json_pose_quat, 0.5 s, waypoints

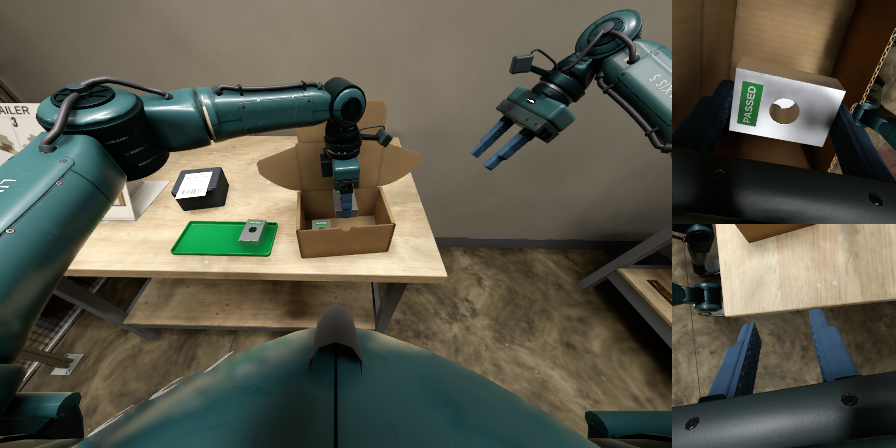R 524 -306 225, -6 50 -87, 100 9 -3, 40. L 503 -20 128, 1 -4 -100, -100 -9 -1, 75. Base. Head 0 47. Camera 109 0 467, 68 0 -73, 0 -100 0
{"right": {"position": [0.524, -0.306, 0.225], "rotation": [0.199, -0.656, -0.709, -0.166], "gripper": 0.040}, "left": {"position": [0.503, -0.020, 0.128], "rotation": [0.013, 0.739, -0.673, 0.019], "gripper": 0.075}, "base": [0.000, 0.000, 0.000], "head": [-0.001, 0.819]}

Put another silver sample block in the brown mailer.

{"right": {"position": [0.525, -0.306, 0.225]}, "left": {"position": [0.503, -0.018, 0.080], "gripper": 0.065}, "head": [0.000, 0.816]}
